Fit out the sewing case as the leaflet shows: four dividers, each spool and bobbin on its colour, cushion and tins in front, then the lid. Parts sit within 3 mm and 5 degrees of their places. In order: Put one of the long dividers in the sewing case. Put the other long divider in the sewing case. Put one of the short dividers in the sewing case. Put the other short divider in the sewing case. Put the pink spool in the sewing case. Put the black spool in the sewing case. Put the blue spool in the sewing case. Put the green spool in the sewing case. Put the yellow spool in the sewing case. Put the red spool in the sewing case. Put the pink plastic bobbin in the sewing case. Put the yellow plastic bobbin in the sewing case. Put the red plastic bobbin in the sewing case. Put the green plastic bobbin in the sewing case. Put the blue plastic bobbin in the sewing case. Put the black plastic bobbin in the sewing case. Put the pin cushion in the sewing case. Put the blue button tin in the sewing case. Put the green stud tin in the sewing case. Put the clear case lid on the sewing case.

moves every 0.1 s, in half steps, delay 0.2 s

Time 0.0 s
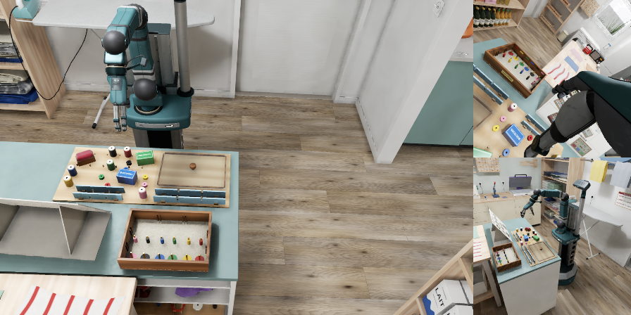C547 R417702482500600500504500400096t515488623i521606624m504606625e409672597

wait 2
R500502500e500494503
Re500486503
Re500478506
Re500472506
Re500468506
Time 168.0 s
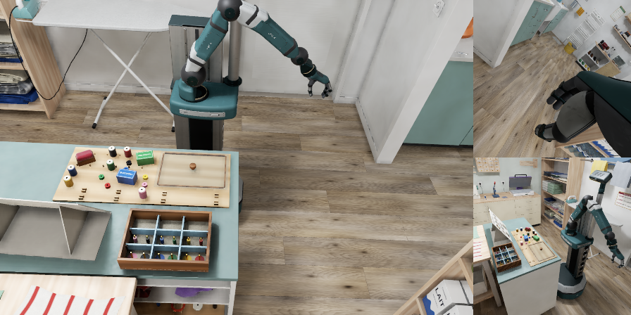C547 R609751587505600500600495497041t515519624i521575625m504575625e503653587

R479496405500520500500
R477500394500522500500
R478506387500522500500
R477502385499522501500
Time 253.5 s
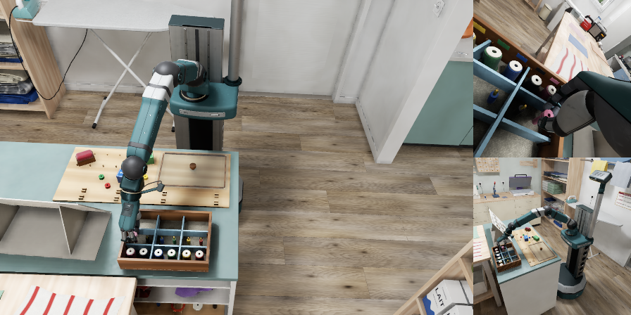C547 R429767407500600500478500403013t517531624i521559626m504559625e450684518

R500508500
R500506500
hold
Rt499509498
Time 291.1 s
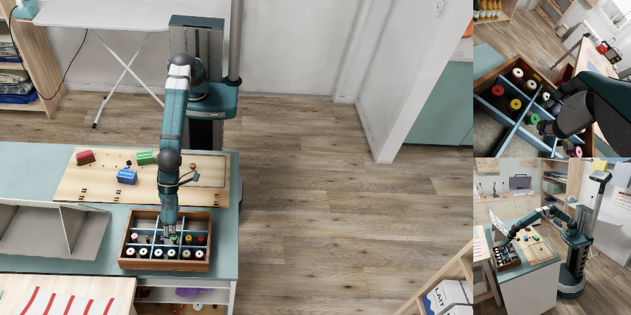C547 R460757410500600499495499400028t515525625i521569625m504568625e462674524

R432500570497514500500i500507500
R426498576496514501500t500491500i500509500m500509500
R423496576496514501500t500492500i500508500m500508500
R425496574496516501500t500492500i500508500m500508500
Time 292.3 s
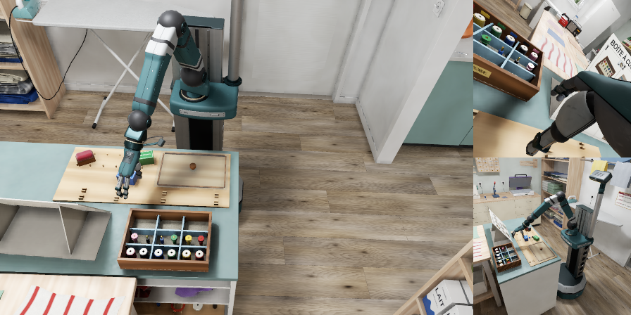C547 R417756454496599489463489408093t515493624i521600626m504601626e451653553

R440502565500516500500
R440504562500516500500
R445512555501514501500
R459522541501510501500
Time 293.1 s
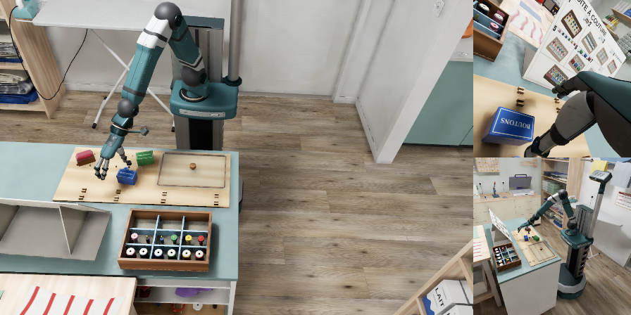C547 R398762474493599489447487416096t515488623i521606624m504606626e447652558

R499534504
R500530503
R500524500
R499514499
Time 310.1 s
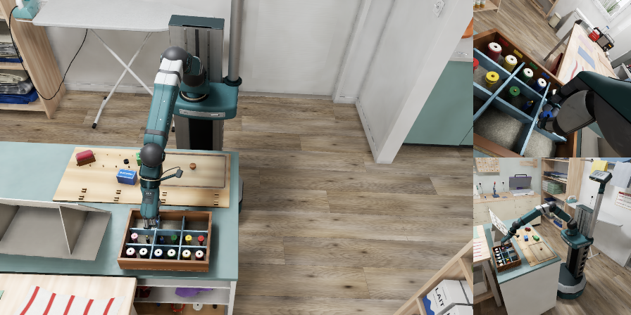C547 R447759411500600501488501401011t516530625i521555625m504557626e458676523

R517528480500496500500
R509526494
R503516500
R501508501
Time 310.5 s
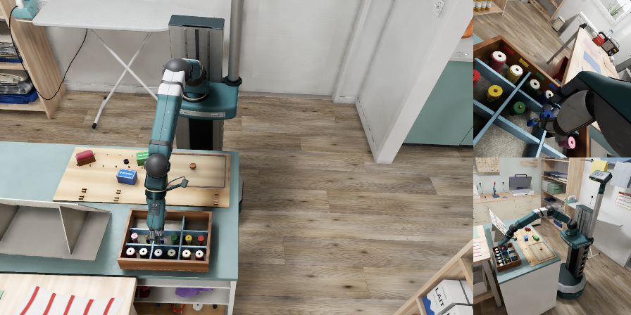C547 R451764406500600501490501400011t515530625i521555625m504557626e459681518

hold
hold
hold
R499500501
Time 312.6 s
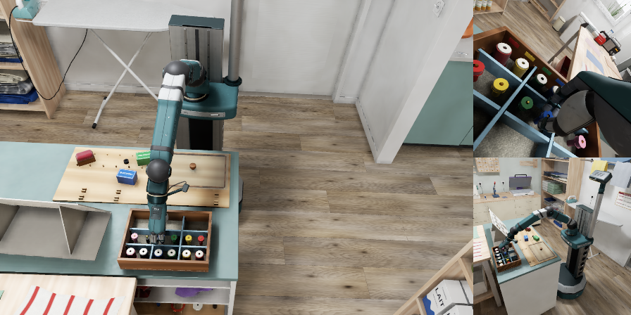C547 R452769407500600500490500400011t515530625i521555625m503556625e459683517

hold
R499500501t500506499i500498500m501497499
Rt500501500i500499500m500499500
R500500503t500498500i500502500m500502500
Rt500496499i500504499m500504499
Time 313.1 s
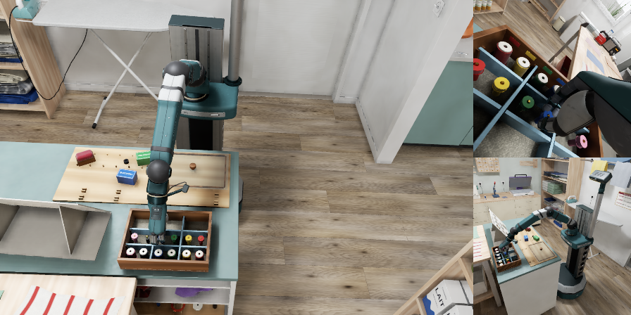C547 R452770407500600500490500400012t515529625i521556626m504557626e459683517

hold
Rt500498500m500502500
Rt500500501
hold
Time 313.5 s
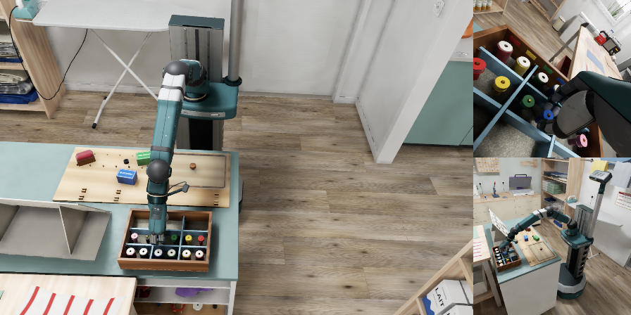C547 R452770407500600500490500400018t515526624i522559625m504560625e459683517

Rt500498500i500506501m500506500
Rt500499500
Rt500499499
Rt500500499
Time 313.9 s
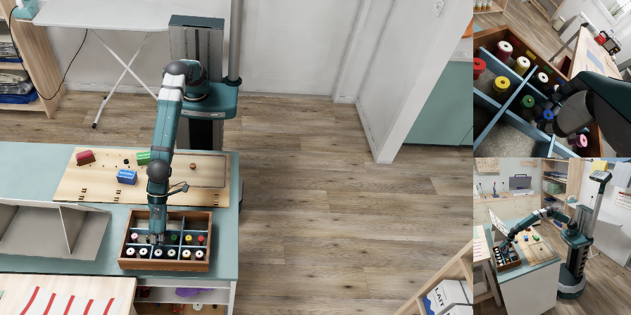C547 R452770407500600500490500400021t515527625i522562625m503563625e459683517

Rm501502500
R500500500
Rm501502501
Rm500502501
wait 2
R500500500
R500498500m500502501
R501492499
R501484499t500501501
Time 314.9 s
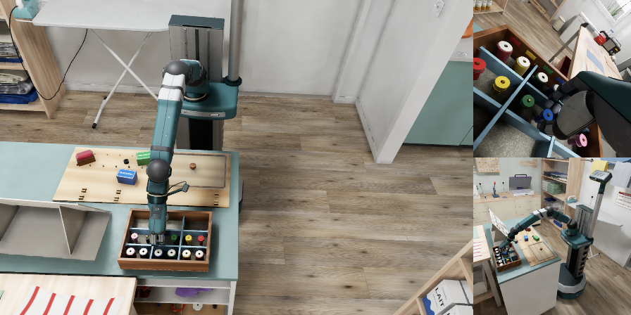C547 R452769407500600500490500400023t515527624i522565626m504566625e459683517

R501476501m499500500
R501470504t500501500m500499499
R499462507
R493458510500502500500t500499500i500501500
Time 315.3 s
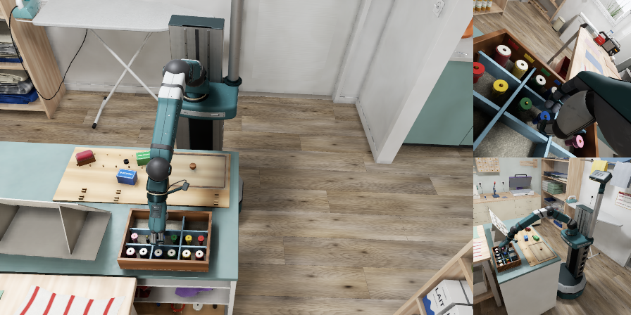C547 R452766407500600500490500400024t515527625i522565626m504567626e459681519

R484466524500504500500
R477480539500504500500i500502500m500501500
R469494559500506500500
R460500573500508500500t500499500
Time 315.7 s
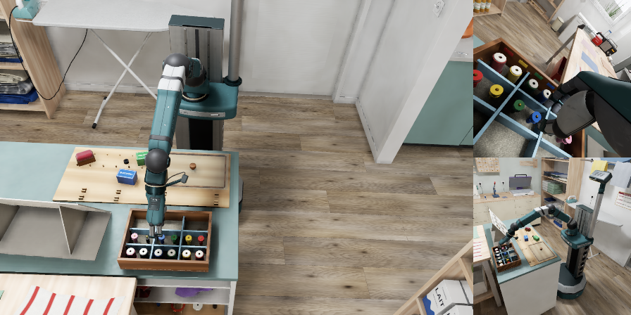C547 R450758411500600500489500401024t515527625i522566626m504566625e458674524

R454502582500510500500
R449502585500512500500t500499500i499501500m500501501
R449500590503512500500m500501501
R447496594503512500500t500499500i500501500m500502500
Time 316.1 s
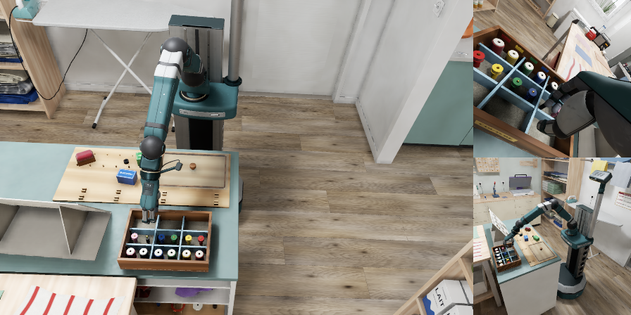C547 R442758426500600499483499402026t515526625i522567626m504567625e456664534

R450498597501512501500
R451504596500514500500t500498500i500501500
R449506593501514499500
R446504590503516500500
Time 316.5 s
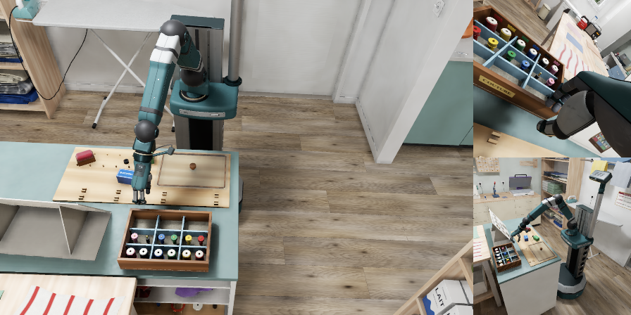C547 R431758445500600499474499403028t515525625i521568626m504569625e454656547

R446500590503516500500
R447498594503518500500
R446498596501518501500
R443500596501520501500
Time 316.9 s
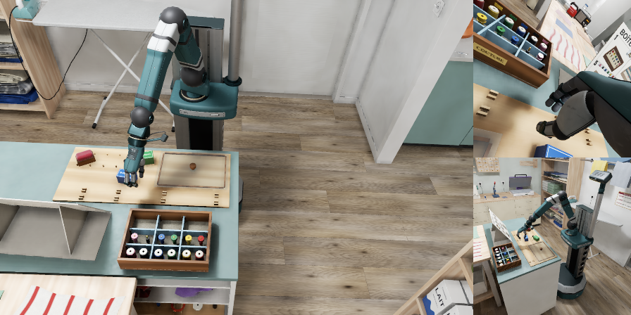C547 R421759464500600499463500407030t515524625i521569626m504569625e454651558

R444500594501520501500
R449500590503520500500
R456500580503518500500
R461506569501516501500
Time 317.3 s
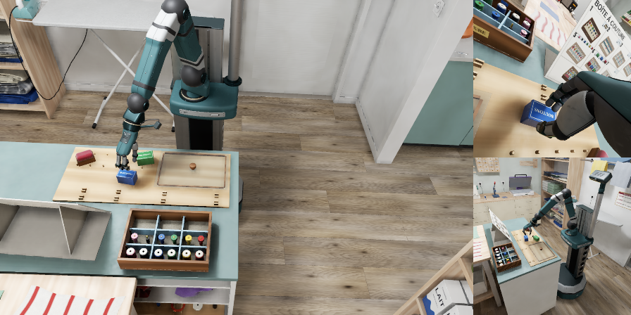C547 R411759484500600499450499413030t515524625i521569626m504569625e455647569

R469518554500514500500
R477530539500510500500
R486538523
R491540511501502501500
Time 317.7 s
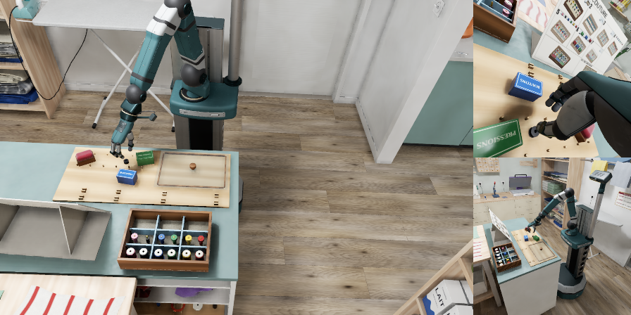C547 R404761496500600499441500419030t515524625i521569626m504569625e454647573

R494538506
R497538503
R501538501
R503536500500500500500
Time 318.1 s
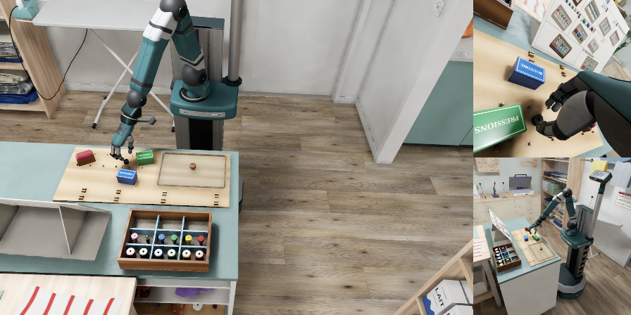C547 R403769498500600500440500420030t515524625i521569626m504569625e450649568

R501528499
R499520499
R499510499
hold
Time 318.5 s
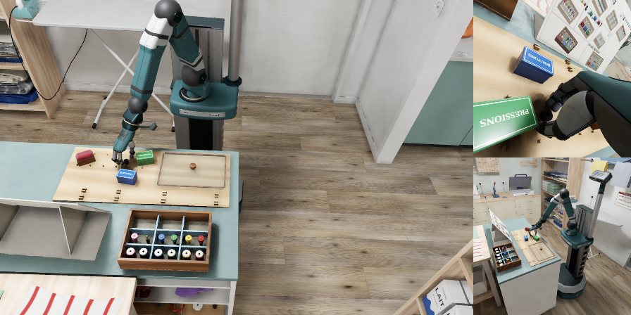C547 R403776498500600500440500420030t515524625i521569626m504569625e447651563

Ri500501500
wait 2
R497504500
R496504499t500506500i500494500m500495500
hold
Ri500494500m500495500
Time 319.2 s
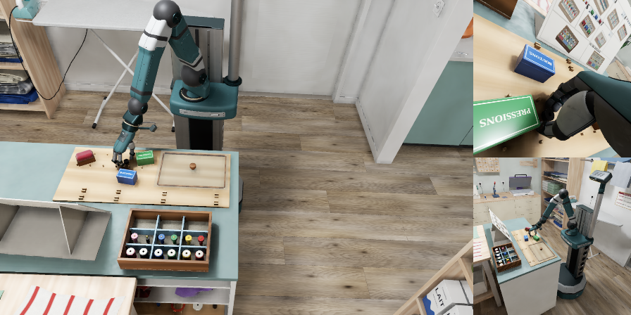C547 R403776498500600500440500420031t515523625i521569626m504569625e447651563

Rt500508499i500493500m500495500
Rt500509499i500494500m500495500
Ri500493500m500495500
Rt500509499i500492499m500495500
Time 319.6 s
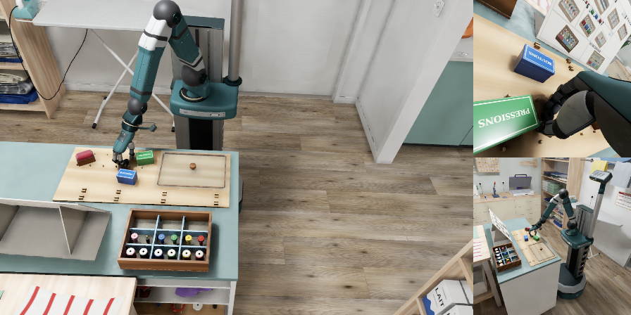C547 R403776498500600500440500420023t516524625i521561626m504562625e447651563

Rt500508499i500492499m500495500
Rt500505498i500496498m500499499
Rt500509497i500494497m500499498
R501496501t500511497i499494497m500498498
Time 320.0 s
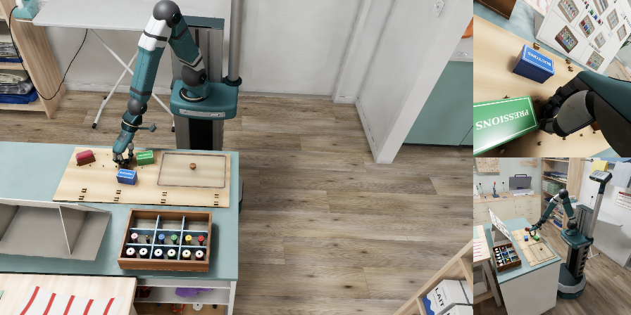C547 R403776498500600500440499420014t516529625i521557627m504558626e447651563

R500484500
R500468497t501507498i500497499
R500454497t500504499i500498500
R500444497m500496499
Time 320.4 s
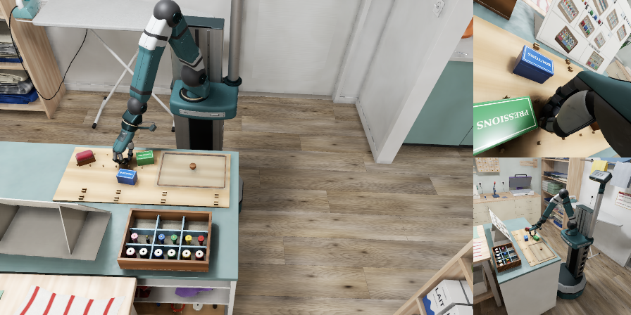C547 R403774498500600500440500420009t515533624i521554625m504559625e448650565

R501440493t499499500m500498499
R509446480500496500500t499500500m500498499
R516458462500490500500
R523478441501486499500
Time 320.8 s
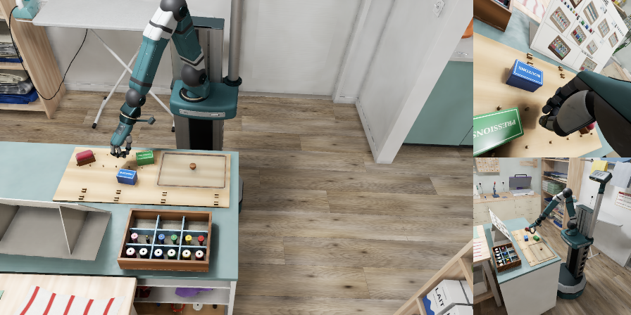C547 R403763497500600499440499420007t516533624i521553625m504558625e454647572

R530494425501484499500
R534502413500482500500
R539502405499480501500t500502500i500499500m500498500
R540500401499482501500t500503500
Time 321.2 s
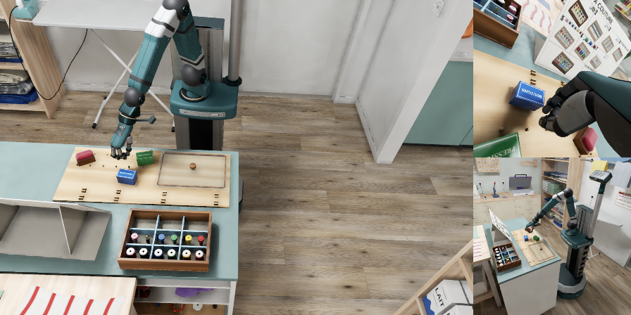C547 R408759484500600501449501414007t515533624i521553625m504558625e453648566

R542500400499482499500t500504499i500498499m500497499
R542498400499484499500
R542496400499484499500t500504499i500498499
R543496398497486500500t499504499m501496498
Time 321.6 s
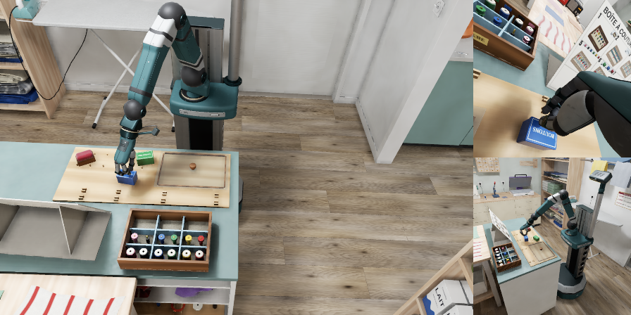C547 R415759464500600501460501408005t516534624i521551624m504558625e451653554

R546500398497486500500t499505499
R546502401499486499500i500499500
R546500401500488500500
R546500401499488499500
